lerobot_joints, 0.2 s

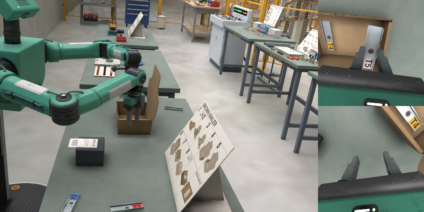R joints 85 30 -78 86 -95 100 -98, 656 -145 115, 0 0 -100, 45 89 0, 55. L joints 91 33 -83 96 92 -98 68, 604 137 134, -1 0 -100, -9 100 0, 29. Torso joints 580. Base. Camera 781 -1588 760, -1 93 -36, 100 4 8
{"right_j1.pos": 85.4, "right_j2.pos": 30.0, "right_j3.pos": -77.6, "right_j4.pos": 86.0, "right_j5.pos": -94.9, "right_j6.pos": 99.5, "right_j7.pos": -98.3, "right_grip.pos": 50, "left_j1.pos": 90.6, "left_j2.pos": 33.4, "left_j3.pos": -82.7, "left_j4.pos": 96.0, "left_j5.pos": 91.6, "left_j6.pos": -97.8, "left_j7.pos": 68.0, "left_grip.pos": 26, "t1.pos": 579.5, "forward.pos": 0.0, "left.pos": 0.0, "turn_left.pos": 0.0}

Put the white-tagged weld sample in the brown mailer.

{"right_j1.pos": 84.0, "right_j2.pos": 36.6, "right_j3.pos": -76.7, "right_j4.pos": 87.2, "right_j5.pos": -95.5, "right_j6.pos": 99.2, "right_j7.pos": -86.9, "right_grip.pos": 50, "left_j1.pos": 89.8, "left_j2.pos": 32.3, "left_j3.pos": -82.3, "left_j4.pos": 94.0, "left_j5.pos": 90.1, "left_j6.pos": -97.5, "left_j7.pos": 72.0, "left_grip.pos": 17, "t1.pos": 584.0, "forward.pos": 0.0, "left.pos": 0.1, "turn_left.pos": 0.0}
